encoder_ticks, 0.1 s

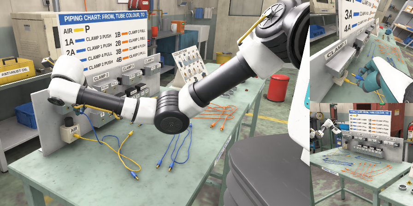R joints 35 27 71 -20 -107 114, 478 -563 177, 27 -21 -94, -63 -78 -1, 1, tips 15 35 124, 16 57 125, 7 45 63, -10 42 56, -22 42 51. Torso joints 389. Base. Camera 374 247 528, -18 -91 -38, -98 20 1
2449,2351,2860,1816,833,3343,1,15,35,124,16,57,125,7,45,63,-10,42,56,-22,42,51,389,0,0,2048

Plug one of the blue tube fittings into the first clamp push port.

2470,2351,2831,1816,836,3338,0,17,45,121,18,47,122,7,45,63,-10,43,56,-21,42,51,389,0,0,2048
